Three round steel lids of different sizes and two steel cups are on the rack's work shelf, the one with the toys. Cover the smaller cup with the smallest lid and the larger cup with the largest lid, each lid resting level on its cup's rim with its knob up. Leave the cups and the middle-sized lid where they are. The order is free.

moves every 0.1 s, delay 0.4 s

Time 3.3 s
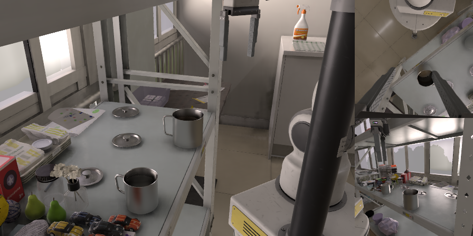C524 R538549452500600500414500449080e580484378

hold
R500502500
R500507500e500507500
R500515500e500516500
R500522500e500523500
R500527500e500524500
R500529500e500524500
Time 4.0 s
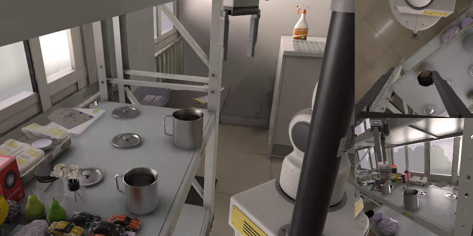C524 R538549452500600500414500449080e580484378

R500527500e500524500
R500526500e500524500
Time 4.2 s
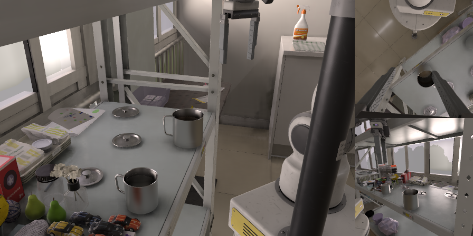C524 R538552452500600500414500449080e580486378

R500523500e500523500
R500522500e500523500
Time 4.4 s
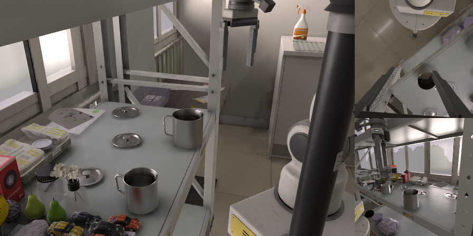C524 R538557452500600500414500449080e580491379

R500523500e500523500
R500523500e500523500
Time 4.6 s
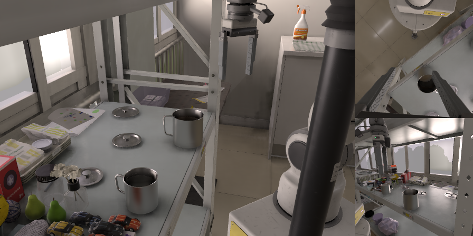C524 R538563452500600500414500449080e580496379

R500523500e500523500
R500521500e500523500
